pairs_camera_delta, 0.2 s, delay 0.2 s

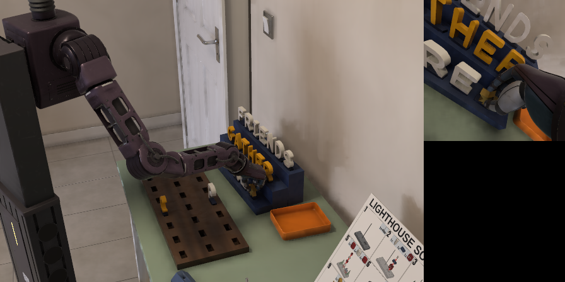R 129 145 1794, 3 79 61, 92 -26 29, 11, tips 13 26 105, 20 50 106, 5 50 106, -9 36 47, -18 35 43. Base. Camera 1063, -4 -87 -48

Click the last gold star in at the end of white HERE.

position x=-1 y=+0 z=-1 grip=+14 thumb thumb_x=+0 thumb_y=-4 thumb_z=+0 index index_x=+0 index_y=+8 index_z=+0 middle middle_x=+0 middle_y=+11 middle_z=+0 ring ring_x=+1 ring_y=-2 ring_z=+4 little little_x=+0 little_y=-2 little_z=+4 | base forward=+0 left=+0 turn_left=+0.0
